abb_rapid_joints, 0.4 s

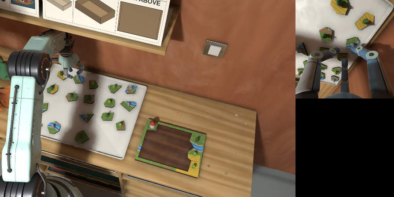R joints -14 50 72 -1 54 20, 601 151 112, -1 0 -100, 100 -9 -1, 30, tips 0 -23 147, 21 12 146, -20 12 146. Torso joints 321. Base. Camera -83 -381 1200, 51 10 -85, 27 -96 4
MoveAbsJ [-14.0,50.4,72.2,-1.1,54.0,19.6], vmax, fine, tool0;
g_MoveTo 30.3;
Set_thumb [0.0,-23.0,146.7];
Set_index [20.5,11.8,146.3];
Set_middle [-19.7,11.5,146.1];
Set_torso [321.4];
Set_base [0.0,0.0,0.0];

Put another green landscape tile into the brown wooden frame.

MoveAbsJ [-20.5,60.9,53.8,-1.4,61.7,34.0], vmax, fine, tool0;
g_MoveTo 30.7;
Set_index [20.6,12.0,146.3];
Set_middle [-19.7,11.6,146.1];
Set_base [-0.1,0.0,0.0];
